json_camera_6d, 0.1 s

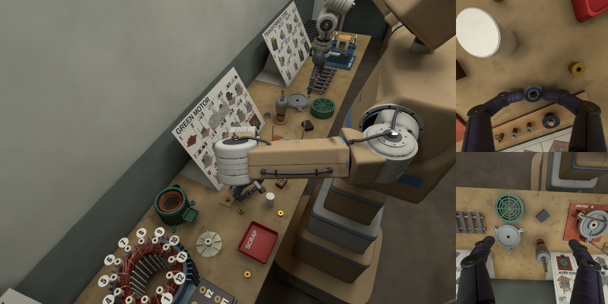R 353 -287 1057, 8 65 76, -49 69 -53, 126, tips 0 -72 146, 0 72 146. L 80 159 986, 8 65 76, -81 49 -33, 26, tips 0 23 130, 0 -19 130. Base. Camera 862, -9 -65 -76
{"right": {"position": [0.353, -0.287, 1.057], "rotation": [0.870, 0.324, -0.373, -0.487, 0.691, -0.535], "gripper": 0.126, "thumb": [0.000, -0.072, 0.146], "index": [0.000, 0.072, 0.146]}, "left": {"position": [0.080, 0.159, 0.986], "rotation": [0.584, 0.583, -0.564, -0.807, 0.490, -0.329], "gripper": 0.026, "thumb": [0.000, 0.023, 0.130], "index": [0.000, -0.019, 0.130]}, "base": [0.000, 0.000, 0.000]}

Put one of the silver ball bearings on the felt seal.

{"right": {"position": [0.353, -0.287, 1.057], "rotation": [0.870, 0.324, -0.373, -0.487, 0.691, -0.535], "gripper": 0.126, "thumb": [0.000, -0.072, 0.146], "index": [0.000, 0.073, 0.146]}, "left": {"position": [0.080, 0.154, 0.979], "rotation": [0.584, 0.582, -0.566, -0.807, 0.490, -0.329], "gripper": 0.011, "thumb": [0.000, 0.020, 0.128], "index": [0.000, -0.015, 0.128]}, "base": [0.000, 0.000, 0.000]}
